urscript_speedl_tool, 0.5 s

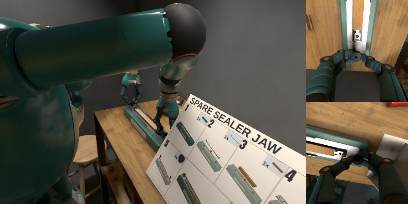R 66 410 596, 0 100 0, 72 0 -69, 13, tips 0 -15 144, 12 14 145, -12 15 145. L -89 407 869, 1 100 0, -88 1 -48, 14, tips 0 16 144, 12 -16 146, -12 -14 145. Base. Camera 486, 2 42 91, 100 -5 0

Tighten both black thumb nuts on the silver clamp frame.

speedl(in_tool([0.001, -0.001, 0.000, 0.00, 0.01, 1.10]), a=5) # right
rq_move(255) # right
set_thumb([0.000, 0.000, 0.000]) # right
set_index([0.000, 0.000, 0.000]) # right
set_middle([0.000, 0.000, 0.000]) # right
speedl(in_tool([-0.003, 0.000, 0.000, 0.00, 0.00, 1.15]), a=5) # left
rq_move(255) # left
set_thumb([0.000, 0.000, 0.000]) # left
set_index([0.000, 0.000, 0.000]) # left
set_middle([0.000, 0.000, 0.000]) # left
set_base([0.000, 0.000, 0.000])
